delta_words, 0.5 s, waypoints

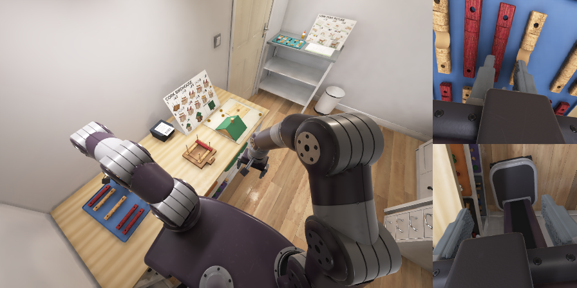R 154 638 306, 0 100 0, 90 0 -44, 94. L -486 819 357, 1 100 0, 89 -1 -45, 28. Base. Head 26 55. Camera 889, 0 82 58, 100 0 0

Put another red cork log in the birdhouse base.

R right 1 L left 15 down 20 near 5 cw 1 tipleft 1 B500501500
